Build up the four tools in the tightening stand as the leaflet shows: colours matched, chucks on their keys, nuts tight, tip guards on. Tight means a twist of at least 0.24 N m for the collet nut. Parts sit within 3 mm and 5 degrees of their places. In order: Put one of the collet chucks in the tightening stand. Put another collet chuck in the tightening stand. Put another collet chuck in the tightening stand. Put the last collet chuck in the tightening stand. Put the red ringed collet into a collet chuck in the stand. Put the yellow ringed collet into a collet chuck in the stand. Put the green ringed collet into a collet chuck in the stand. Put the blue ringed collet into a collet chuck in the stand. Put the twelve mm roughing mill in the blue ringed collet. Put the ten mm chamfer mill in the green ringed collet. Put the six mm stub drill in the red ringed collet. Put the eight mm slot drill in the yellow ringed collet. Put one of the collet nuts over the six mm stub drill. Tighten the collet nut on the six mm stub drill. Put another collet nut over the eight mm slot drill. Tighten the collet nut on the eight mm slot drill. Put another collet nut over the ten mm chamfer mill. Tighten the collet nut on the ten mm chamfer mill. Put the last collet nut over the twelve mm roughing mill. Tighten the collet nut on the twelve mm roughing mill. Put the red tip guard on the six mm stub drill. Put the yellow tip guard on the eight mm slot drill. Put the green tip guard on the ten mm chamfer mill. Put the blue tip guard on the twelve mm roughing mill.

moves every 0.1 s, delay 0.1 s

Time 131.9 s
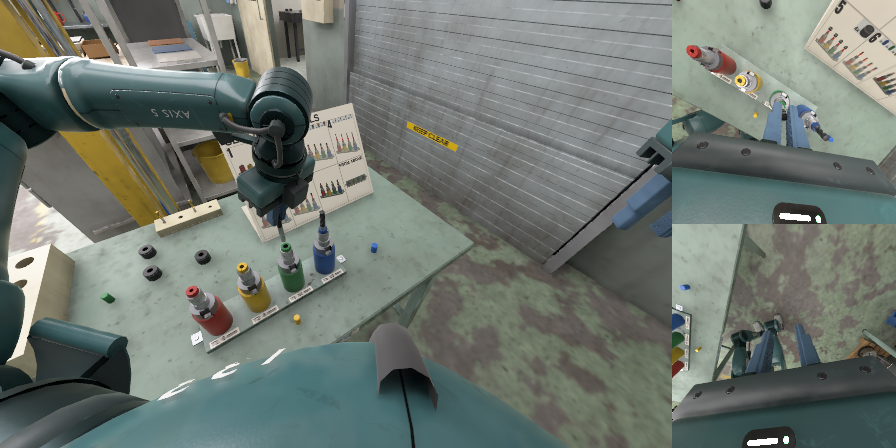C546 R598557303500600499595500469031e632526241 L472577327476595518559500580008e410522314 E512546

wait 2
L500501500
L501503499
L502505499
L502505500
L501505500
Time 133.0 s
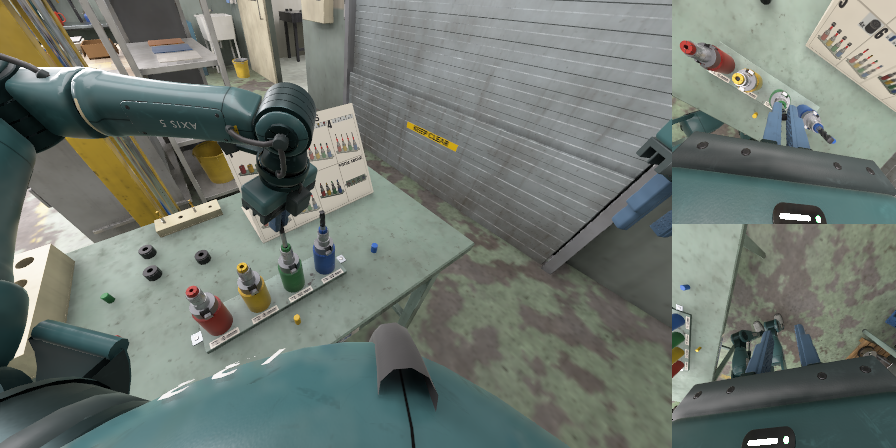C546 R598557303500600500595500469031e632526241 L472581327476595518559500580008e411524314 E512546

L500504500
L500506499
L500506499
L500506499
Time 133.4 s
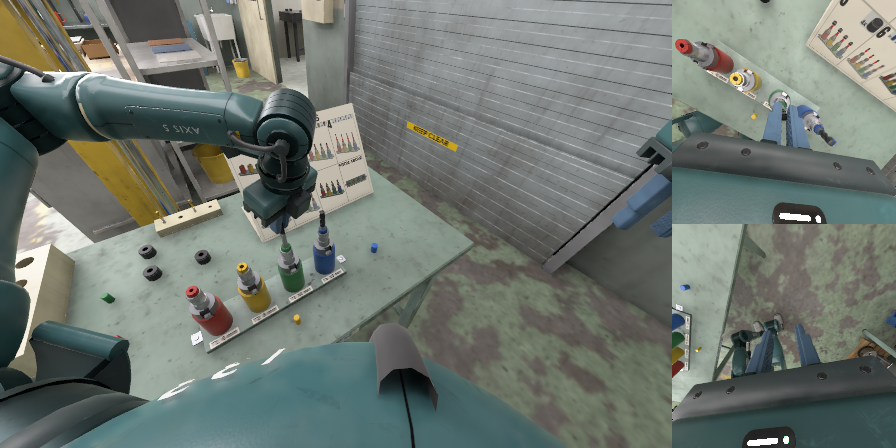C546 R598557303500600500595500469031e632526241 L472583327476595518559500580008e411525315 E512546

L500506500
L500506500
L500505500
L500505500
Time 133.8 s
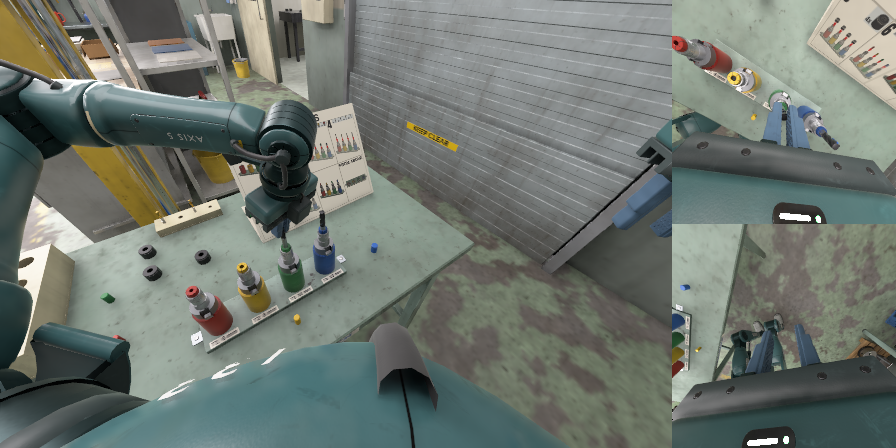C546 R598557303500600499595500469031e632526241 L472585327476595518559500580008e411526315 E512546

L499506500
L499506500
L500505500
L500505500
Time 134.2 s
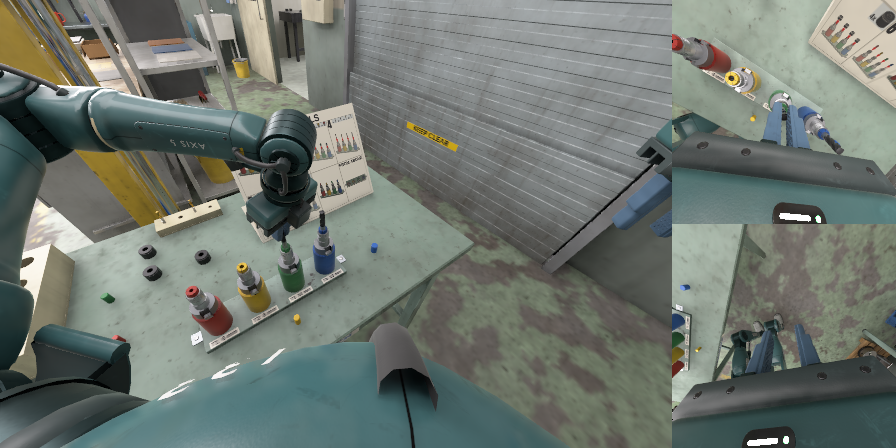C546 R598557303500600499595500469031e632526241 L472588327476595518559500580008e411527315 E512546

L500505500
hold
hold
L500501500500500500514
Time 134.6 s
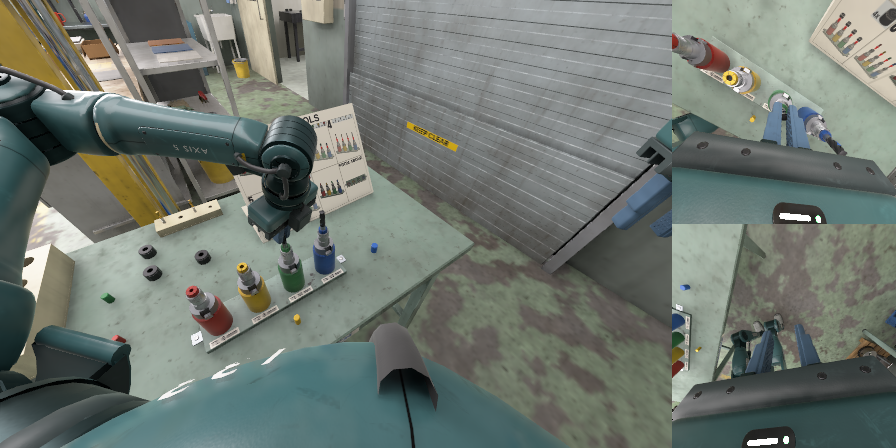C546 R598557303500600500595500469031e632526241 L472589327476595518559500580008e411528315 E512546

L500501500500500499512
hold
hold
hold
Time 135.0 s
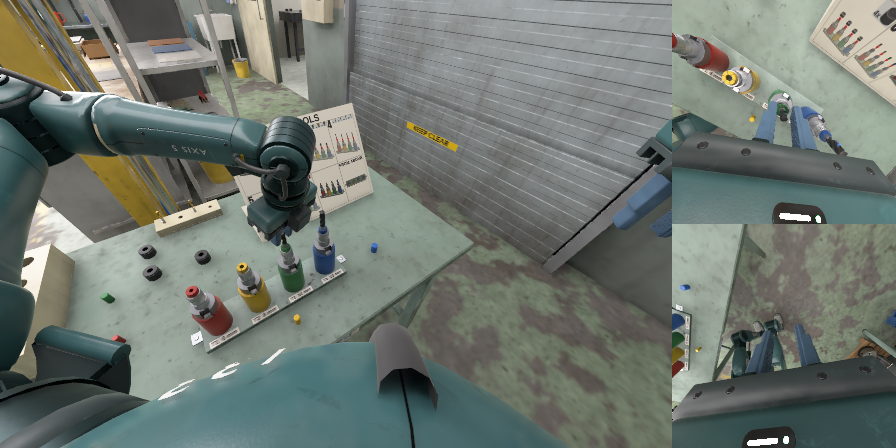C546 R598557303500600499595500469031e632526241 L472589327477596518559499580020e411528315 E512546

hold
L500492500
L499483501
L493476506500501501505
L485476512500502501500
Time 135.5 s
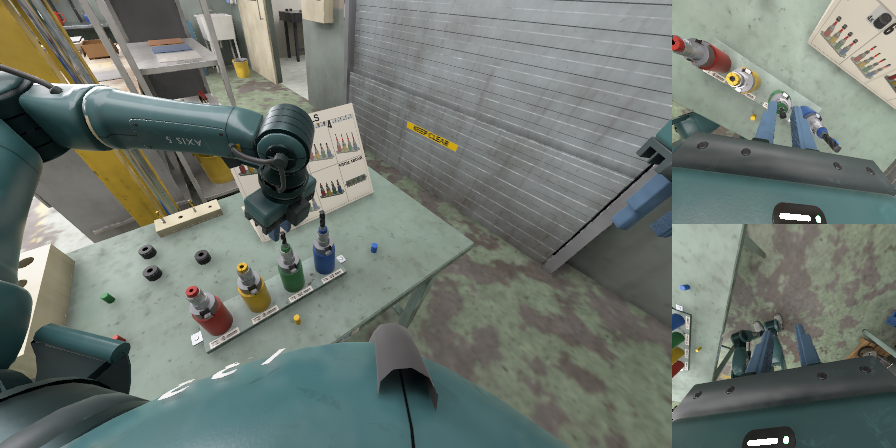C546 R598557303500600500595500469031e632526241 L471583328477596518560500580024e409526314 E512546

L473488520499503500500
L463504527500504500497e468505481
L457514530500505500500
L457517530500505500500
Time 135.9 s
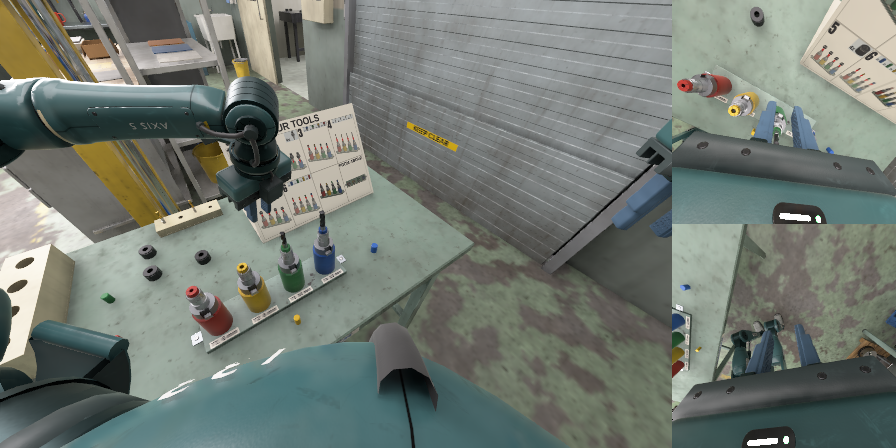C546 R598557303500600500595500469031e632526241 L454584340478596519565500576022e397527307 E512546

L458519529500505500500
L459519528500505500500
L459518529500505500500
L458517530501505501500
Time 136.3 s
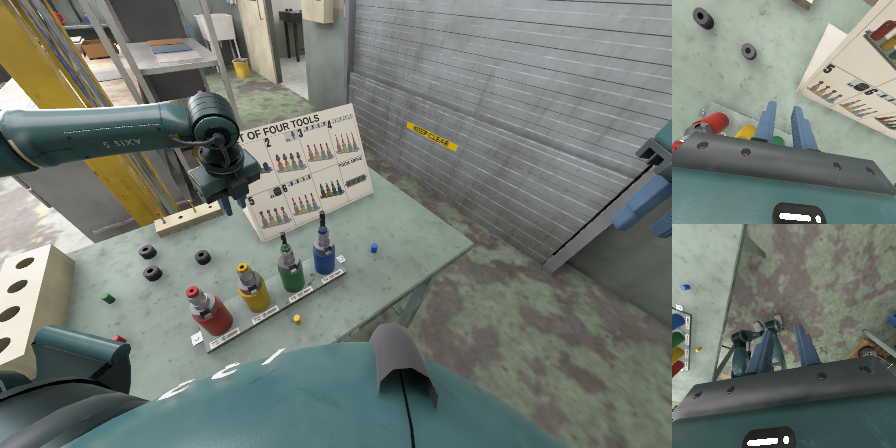C546 R598557303500600500595500469031e632526241 L439591350479596520570500571022e388533299 E512546

L458517530501505501500
L458517530500505500500
L458517531500505500500e495503494
L458515532501505500500
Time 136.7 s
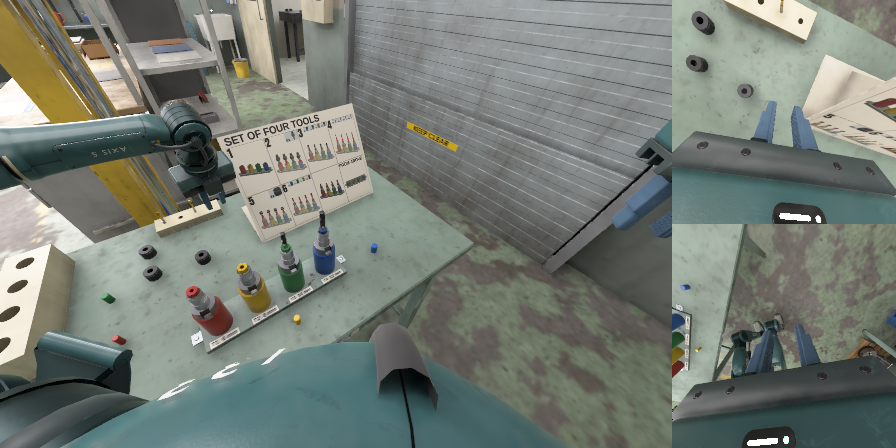C546 R598557303500600500595500469031e632526240 L418600365481596521576501565022e384536294 E512546

L459515533501505500500
L459516532500505500500
L461516530501505500500
L463515527501505500500
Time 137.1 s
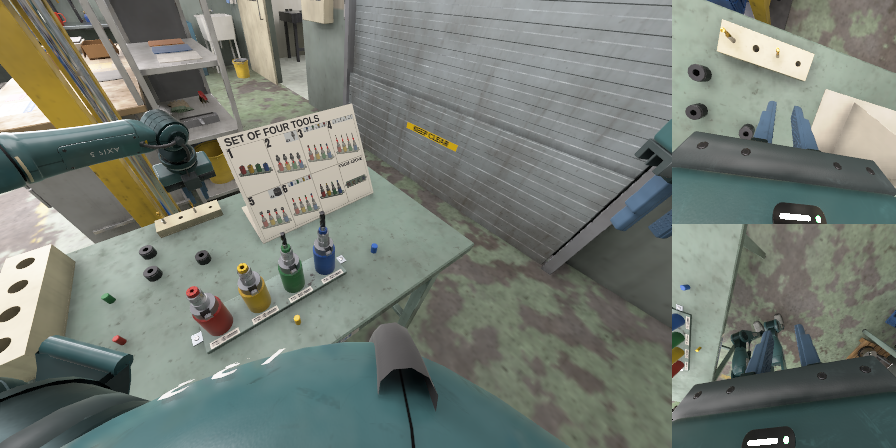C546 R598558303500600500595500469031e632526240 L402606377482596523580500560022e385538296 E512546

L468512523501504500500
L475509520501503500500
L482507515500502500500
L487506511500502500500
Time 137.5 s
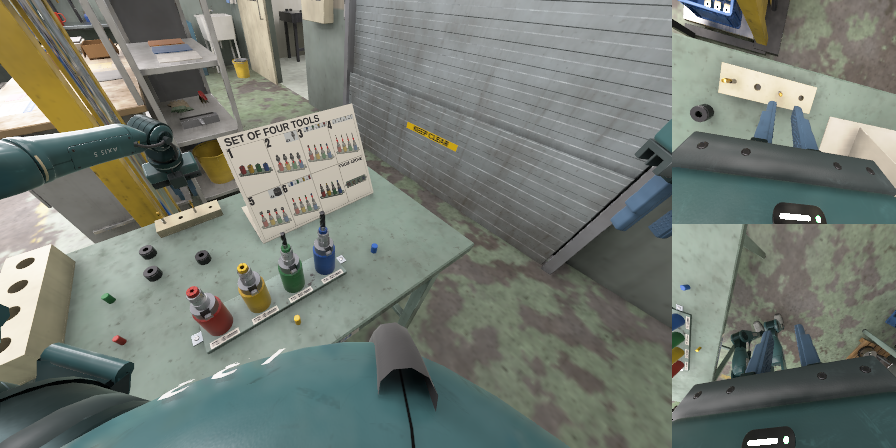C546 R598557303500600500595500469031e632526240 L390610385483596524583500556022e389541300 E512546

L491504508
L495503505
L498501502
hold
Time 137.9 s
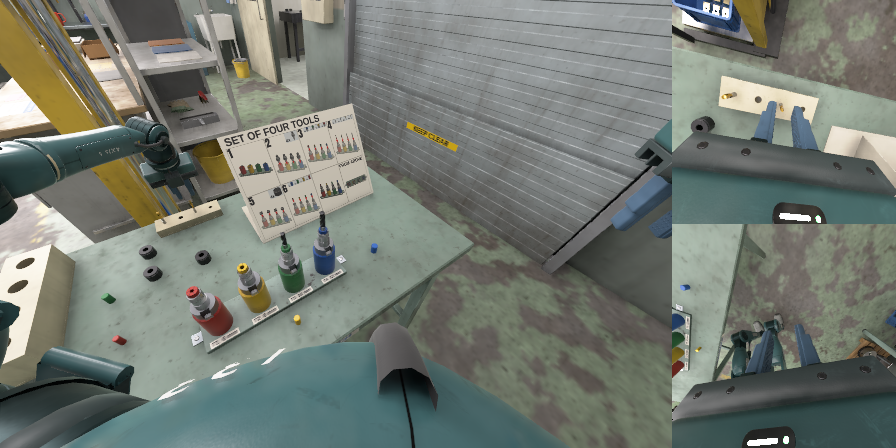C546 R598557303500600500595500469031e632526240 L388611387484596524583500556022e390542301 E512546

hold
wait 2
L499507501
L499514501500500501500
L499518500
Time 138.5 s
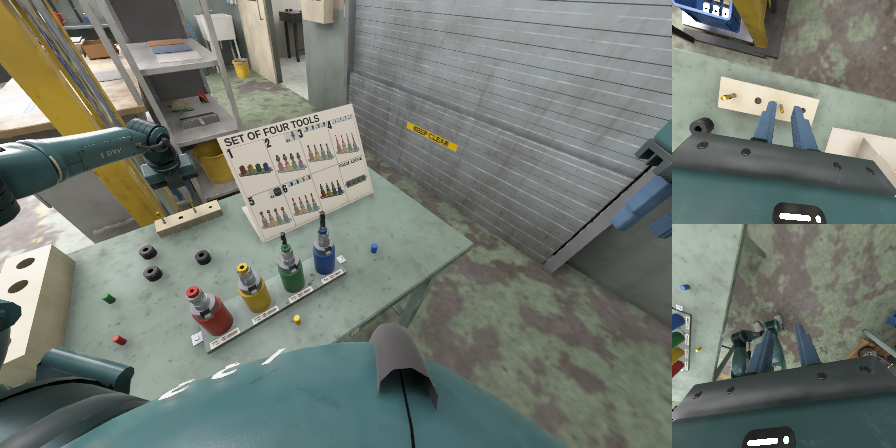C546 R598557303500600499595500469031e632526240 L387615387483596524583501556022e391543302 E512546

L499517499
L500513499
L500509500
L500504500
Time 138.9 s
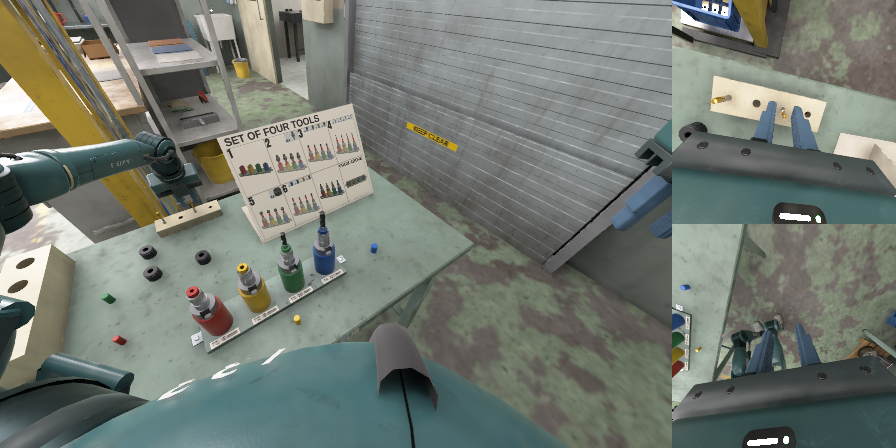C546 R598557303500600500595500469031e632526240 L387620387483595524583501556022e392546303 E512546

hold
hold
L500500500500500500478
hold
hold
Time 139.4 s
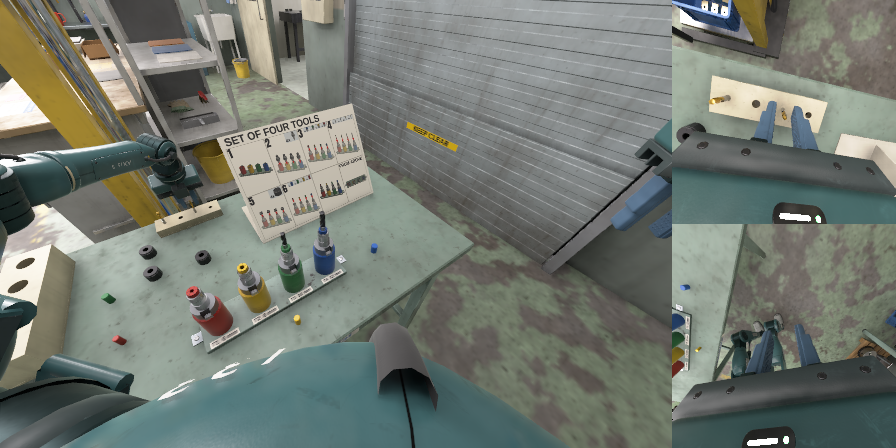C546 R598557303500600499595500469031e632526240 L387620387483595524583501556017e392546302 E512546

hold
hold
hold
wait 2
L499494500
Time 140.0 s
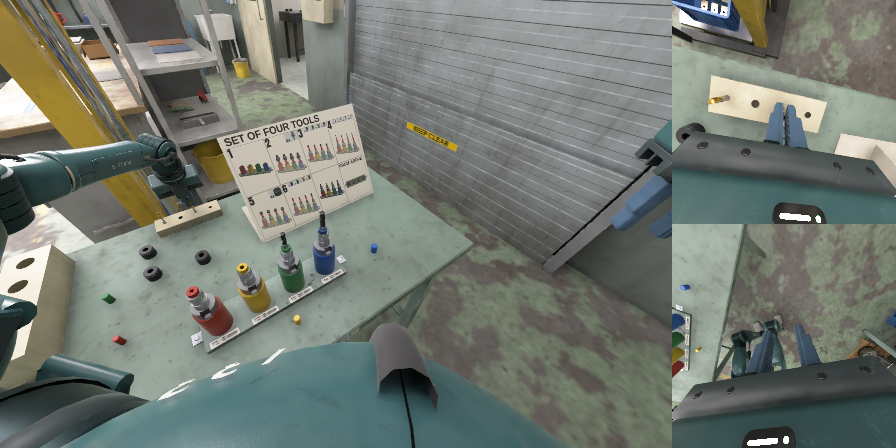C546 R598558303500600499595500469031e632526240 L387620387483595524583501556005e392546302 E512546

L499486500
L500477500
L500472500
L501467500
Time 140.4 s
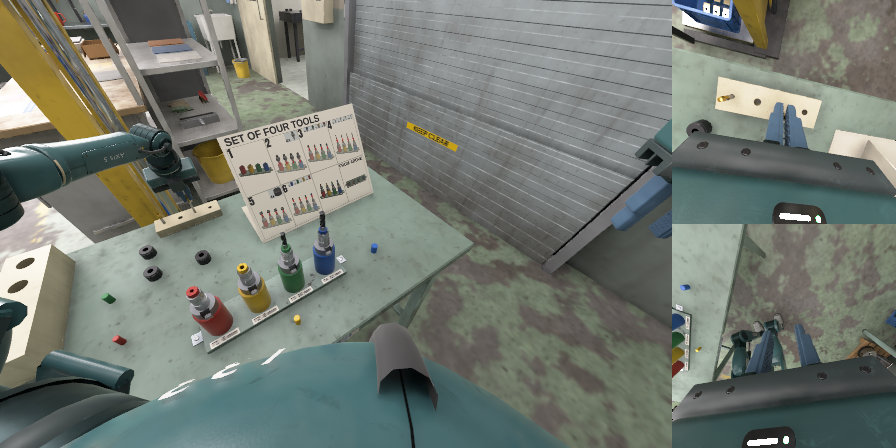C546 R598557303500600499595500469031e632526240 L387610387483595524583501556005e390542301 E512546

Re500501500 L501464500e496484496
L501466500
L501471501
L500478501
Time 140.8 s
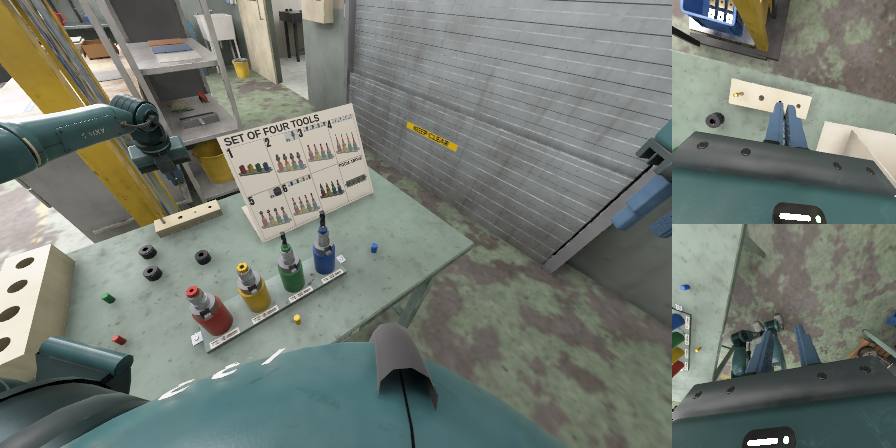C546 R598557303500600499595500469031e632526241 L388596387483595524583501556005e389537300 E512546

L499483501
L499489500
L500493500
hold
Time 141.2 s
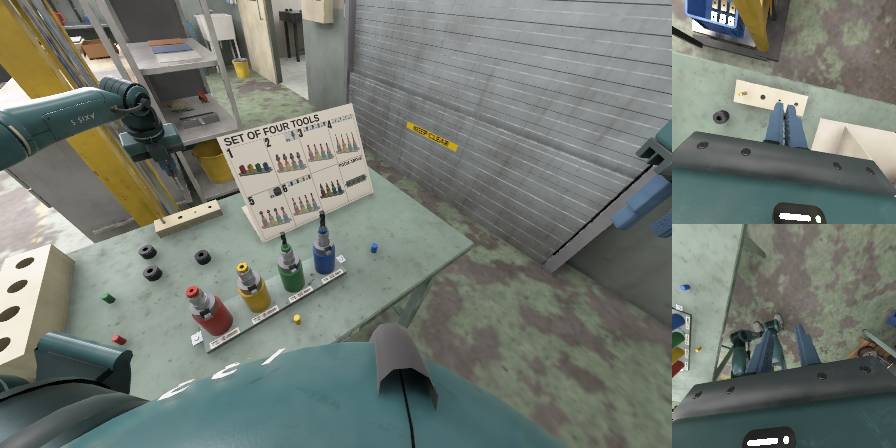C546 R598557303500600500595500469031e632526241 L387592387483595524583501556005e389535300 E512546

L500499500
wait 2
B498502500
B494506500
B487513499
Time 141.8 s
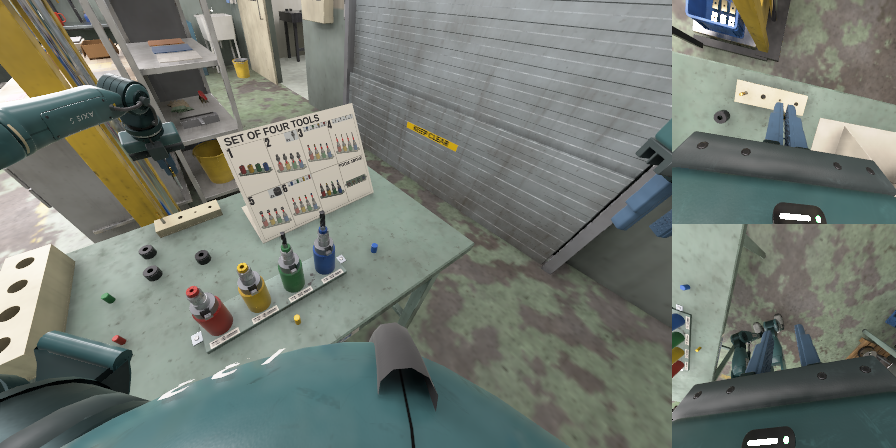C546 R598557303500600499595500469031e631526240 L387592387483595524583501556005e388535299 E512546

B480520499
B473526499
B469530499
B466533499
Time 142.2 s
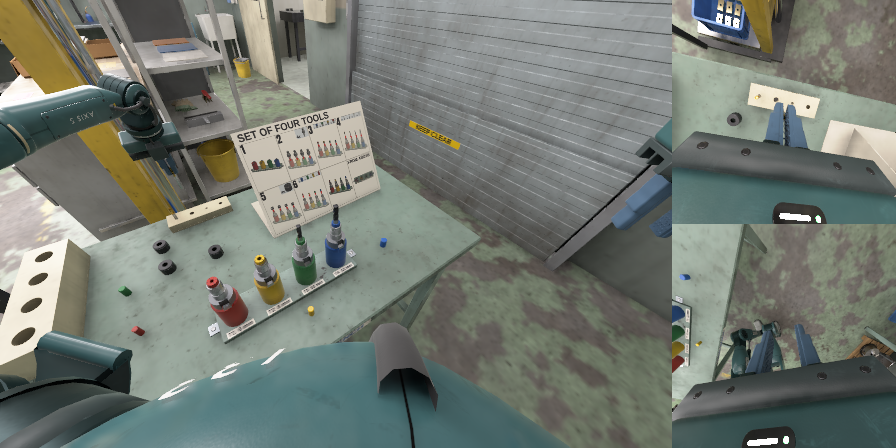C546 R598557303500600499595500469031e630526239 L387592387483595524583501556005e387535298 E512546

L500500500 B465534498
B465534498
B466533499
B469530499
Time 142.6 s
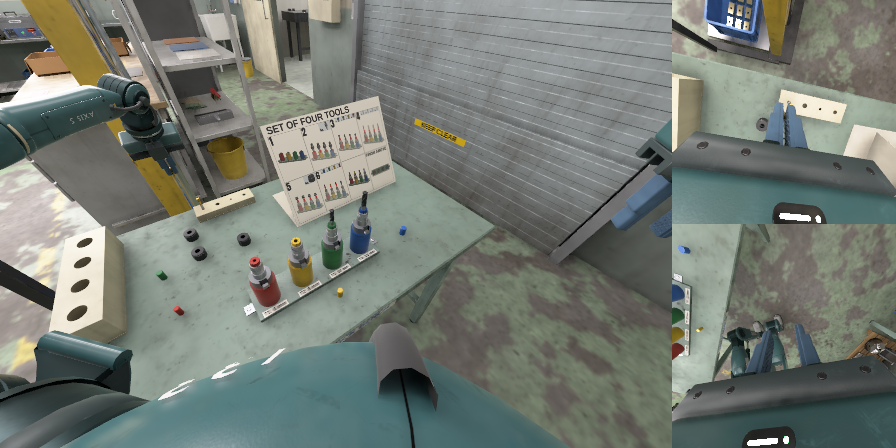C546 R598557303500600500595500469031e630526239 L387592387483595524583501556005e387535298 E512546

B474526499
B479520499
B486514499
B493507500
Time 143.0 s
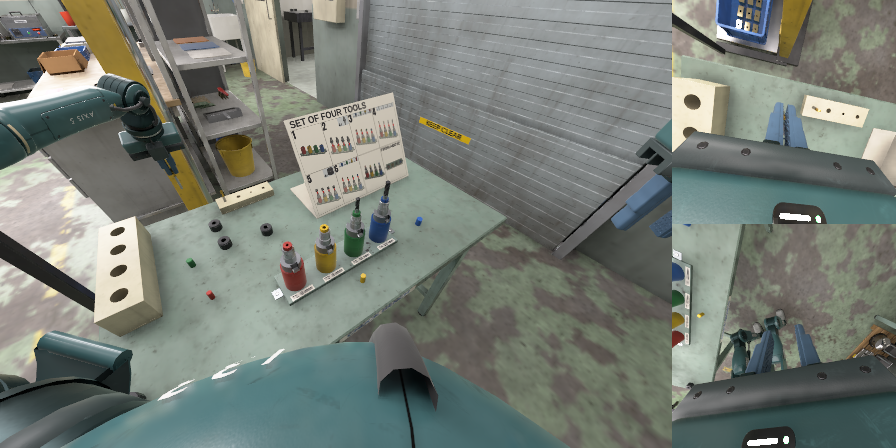C546 R598557303500600500595500469031e632526240 L388592387483595524583501556005e388535299 E512546

hold
hold
hold
hold
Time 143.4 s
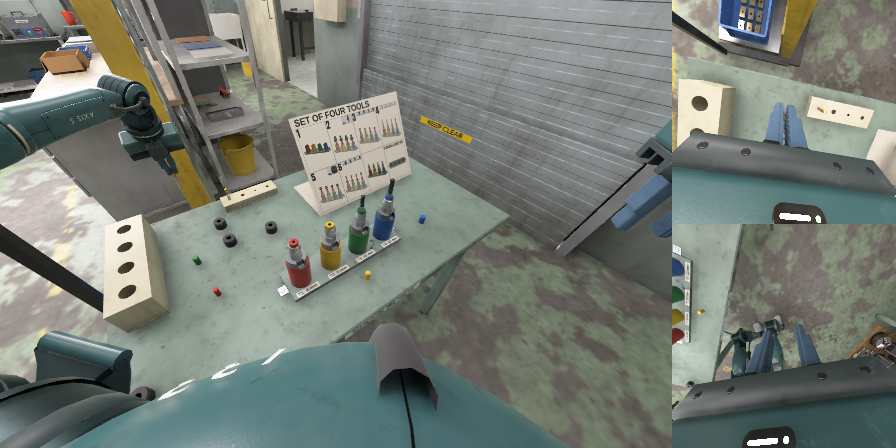C546 R598557303500600500595500469031e632526241 L387592387483595524583501556005e389535300 E512546

L501500499
L507499495
L515497490
L525494484
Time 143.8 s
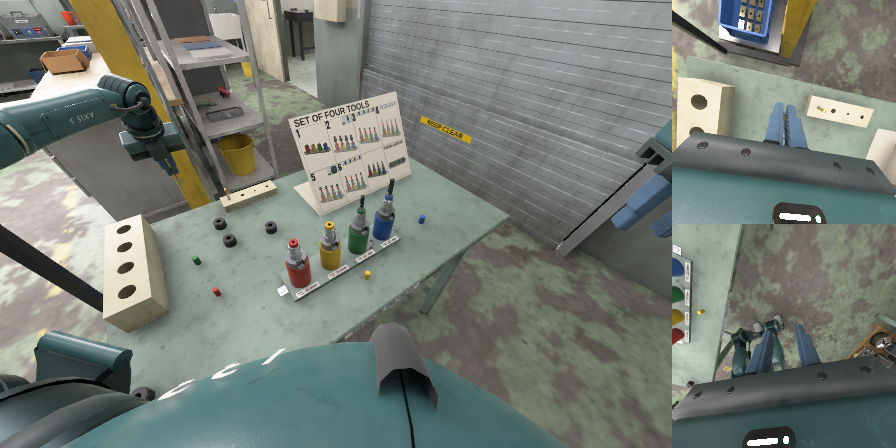C546 R598557303500600499595500469031e632526240 L389591386483595524583501556005e387535298 E512546

L534492478
L541490473
L544489471
L546489470
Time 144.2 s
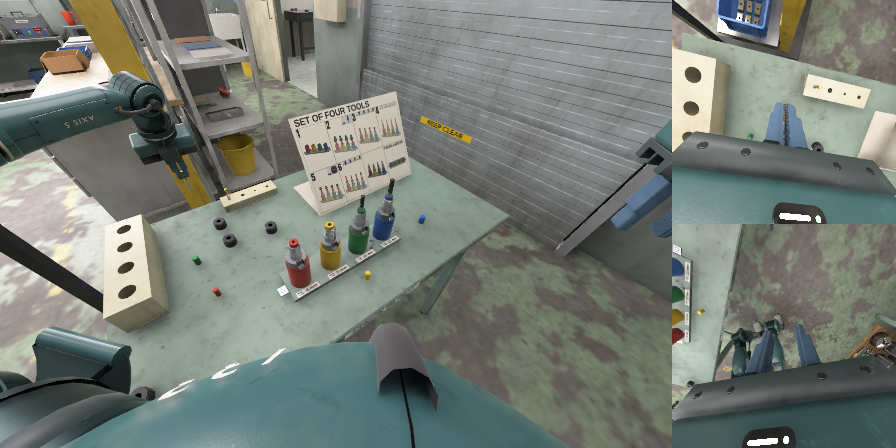C546 R598557303500600499595500469031e632526241 L405588376483595525583501556005e384533294 E512546

L546489469
L547488470
L547488471e506491506
L547489470e509490509
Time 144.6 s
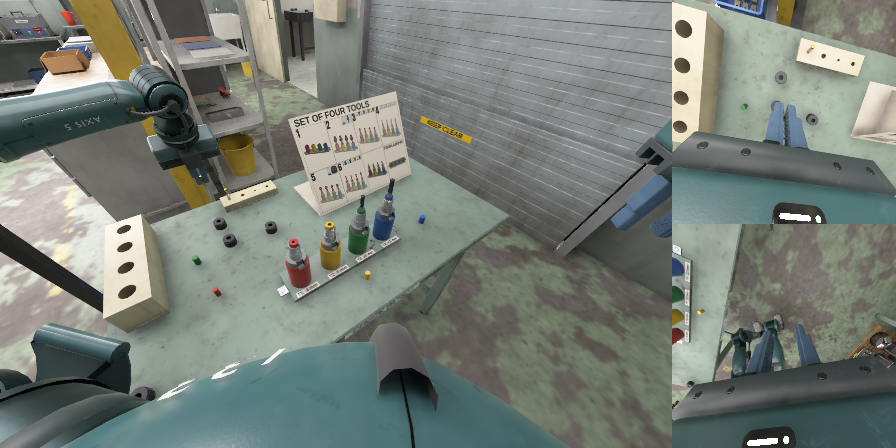C546 R598557303500600499595500469031e632526241 L427582362483595525583501556005e385531294 E512546

L548489469e511491512
L548490469e513491514
L547490469e517490516
L547490468499499499500e521489518
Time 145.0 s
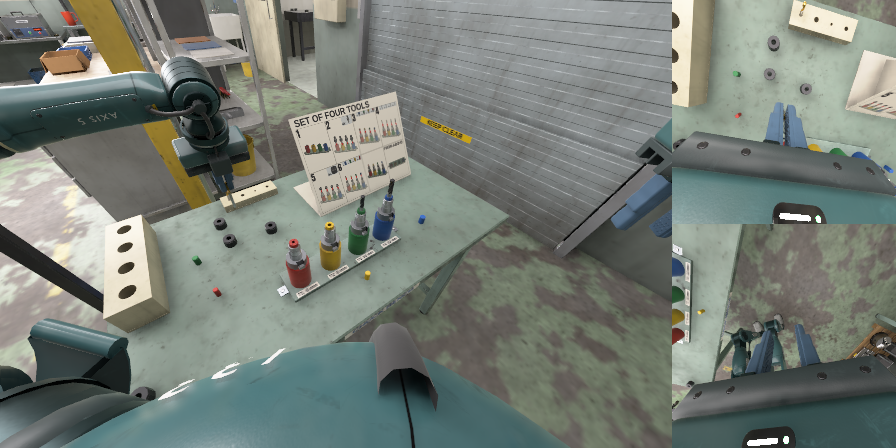C546 R598557303500600500595500469031e632527241 L445578350483595525583501556005e391527300 E512546

L547489468e525487520
L545489469
L543491471
L537496476
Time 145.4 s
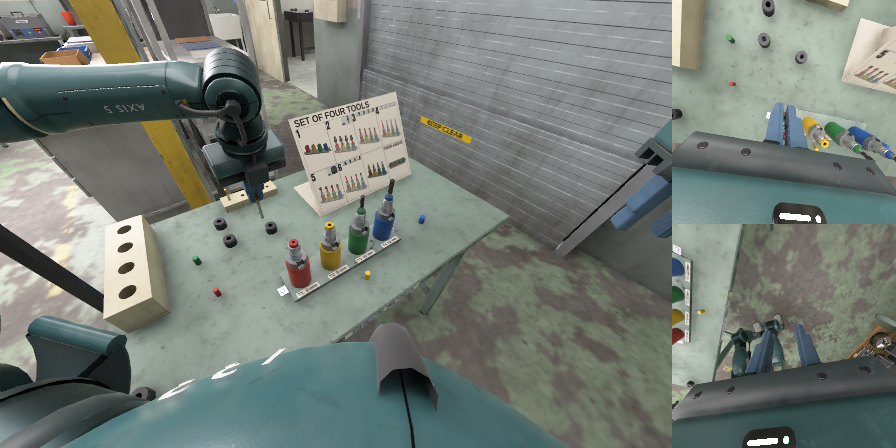C546 R598557303500600500595500469031e632526241 L464574337483596524583500556005e402522309 E512546

L530502481
L520509487
L511513493
L504512497
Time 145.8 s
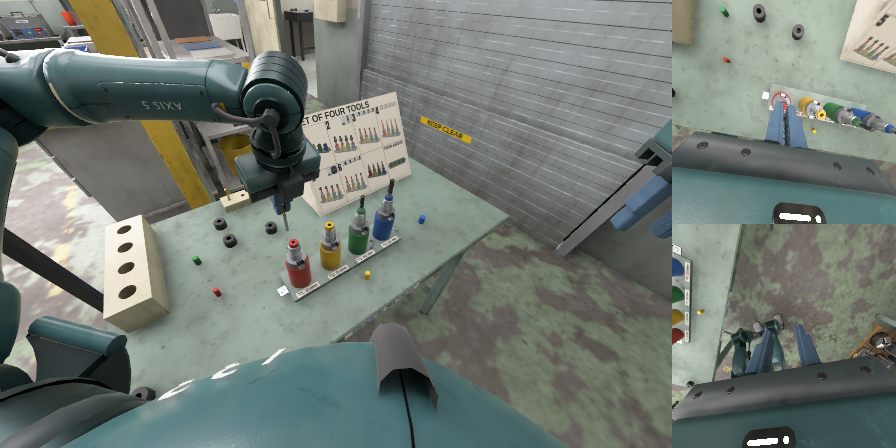C546 R598558303500600499595500469031e632526241 L475575330483596524583501556005e410522314 E512546

L502508499
L500504500
hold
hold
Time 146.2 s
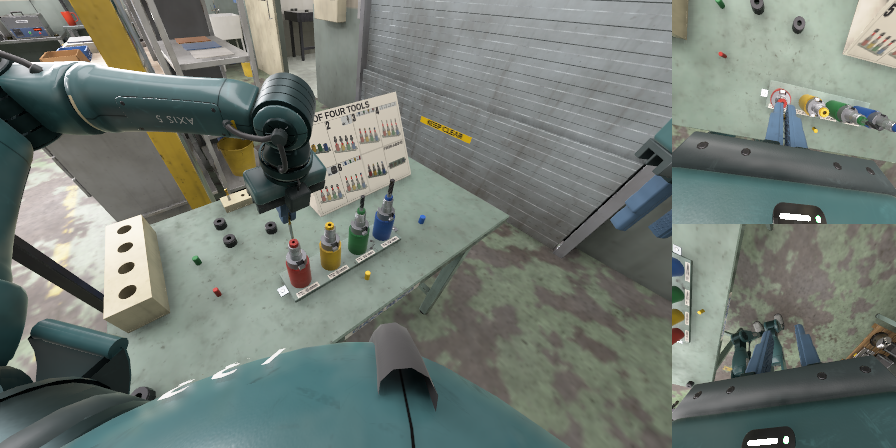C546 R598557303500600500595500469031e632526241 L476578329483596524583500556005e411523314 E512546

L500500500
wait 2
L500501501501500500500
L500503503
L500505503
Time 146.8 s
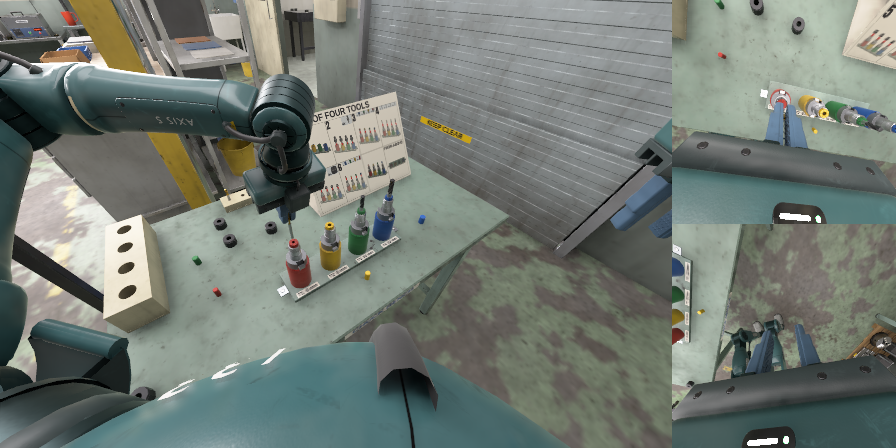C546 R598557303500600500595500469031e632526241 L476579330483595525583500556005e411523314 E512546

L500505501
L501505500
L501506500
L500506500
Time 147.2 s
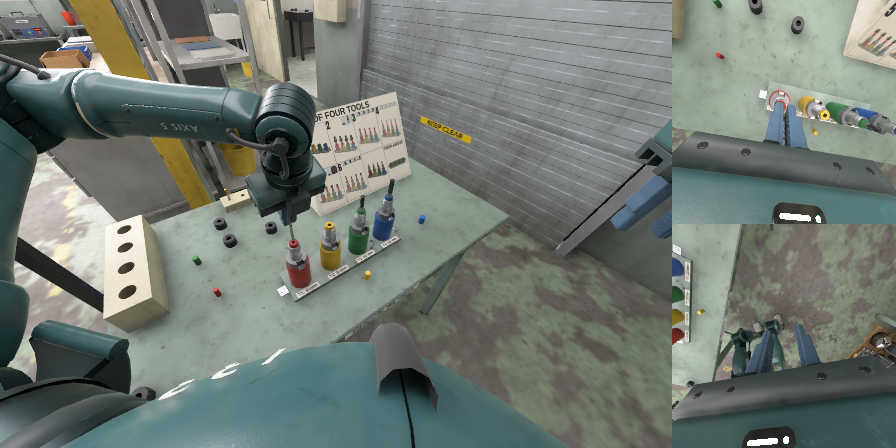C546 R598557303500600500595500469031e632526241 L476581330483595525583500556005e411524315 E512546

L499505501
L499503501
L500503501
L500505500e500499500
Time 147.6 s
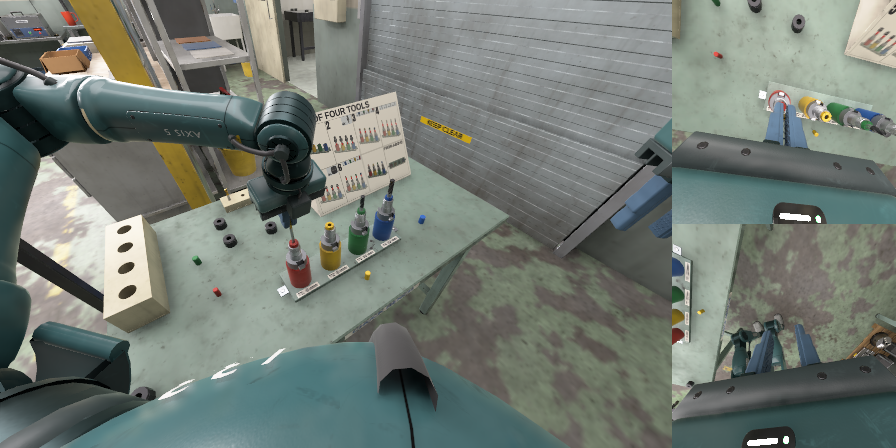C546 R598557303500600500595500469031e632526241 L476583331483595525583500556005e411525315 E512546

L500507500
L500498501
hold
hold
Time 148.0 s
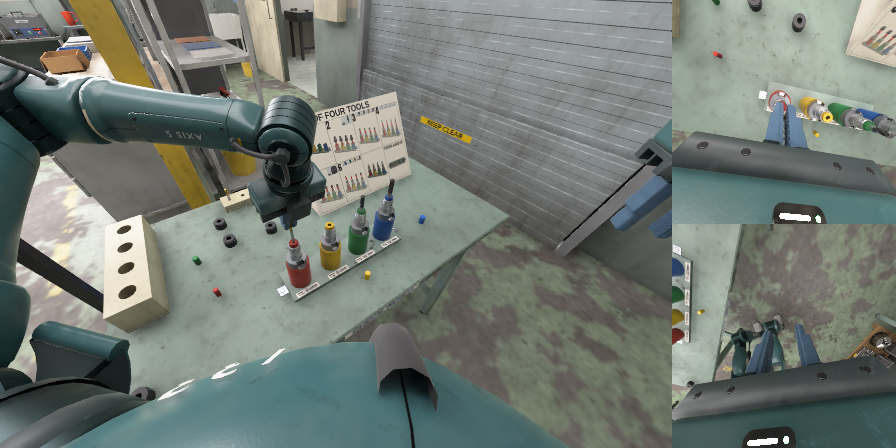C546 R598557303500600500595500469031e632526241 L476583331483595525583500556005e411524315 E512546

hold
hold
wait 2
L501499500
L501498499499500500500
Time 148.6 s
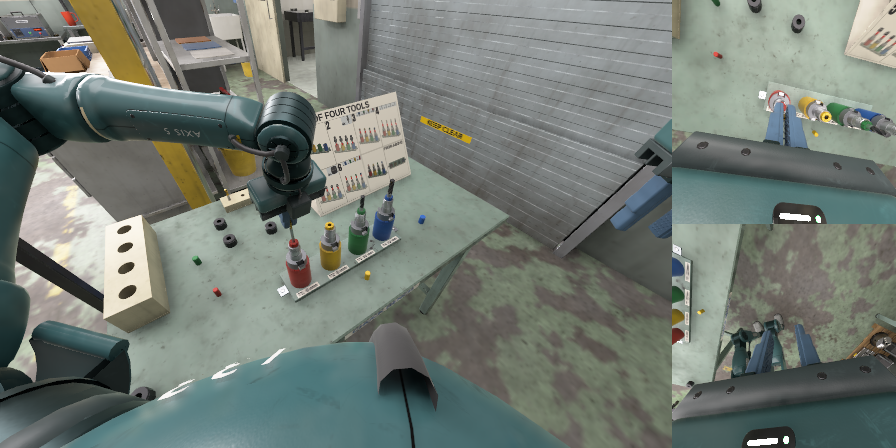C546 R598557303500600499595500469031e632526241 L476583331483595525583500556005e411524315 E512546

L501499499
L501501499
L501503500
L500503501
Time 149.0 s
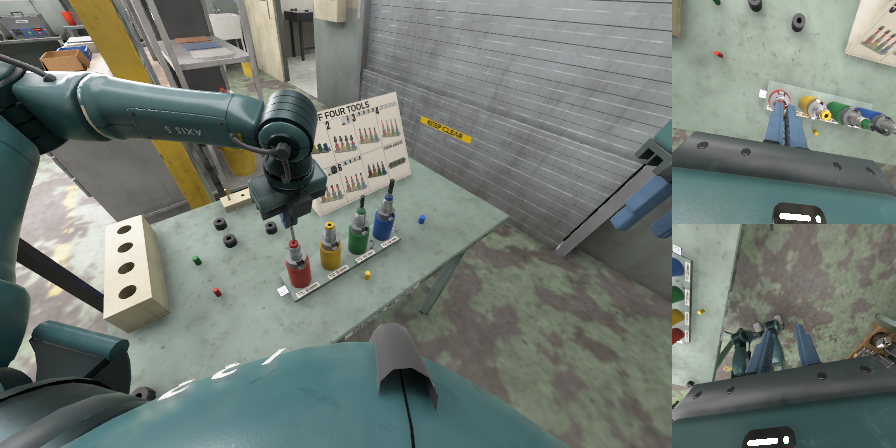C546 R598557303500600500595500469031e632526241 L477583330483596524583500556005e412524315 E512546

L500505500
L499508500
L500500500
hold
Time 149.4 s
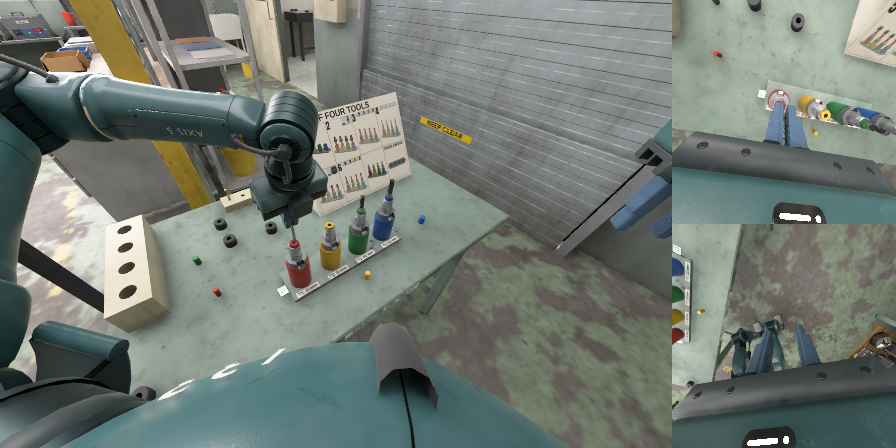C546 R598558303500600500595500469031e632526241 L477583331483595525583500556005e412524315 E512546

hold
hold
hold
hold
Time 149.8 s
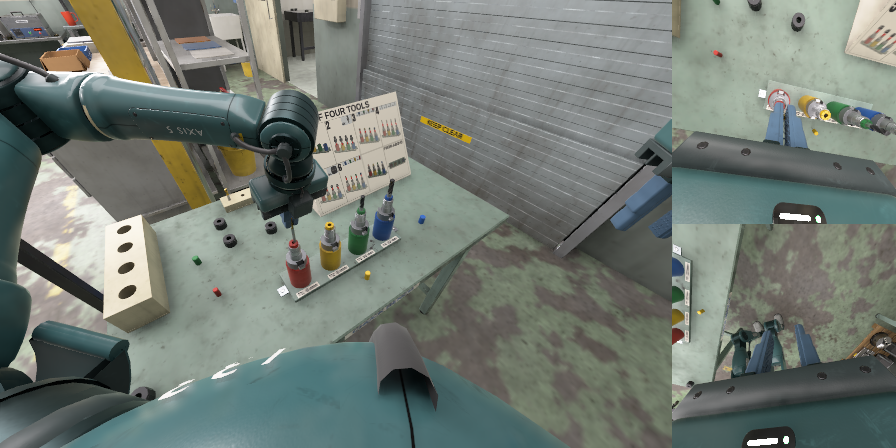C546 R598557303500600499595500469031e632526241 L477583330483596524583500556005e412524315 E512546

L499495500
L499491500
L499490500
L500492500
hold
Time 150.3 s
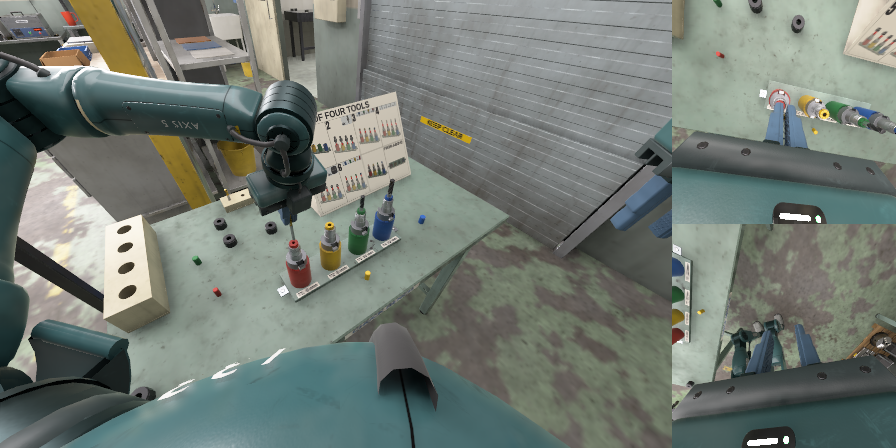C546 R598557303500600500595500469031e632526241 L477579330483596524583500556005e411523314 E512546

hold
hold
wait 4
L499501500
L498503499
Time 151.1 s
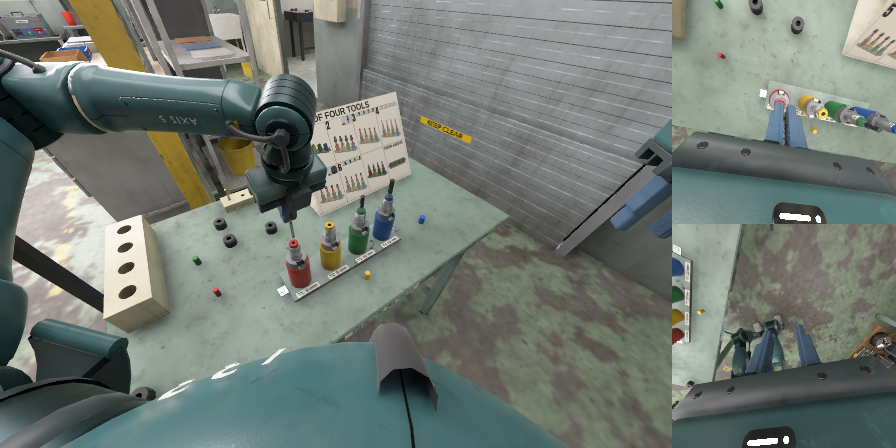C546 R598557303500600499595500469031e632526241 L477579330483596524583500556005e411523314 E512546

L498505499
L499505499
L500505500
L501506500
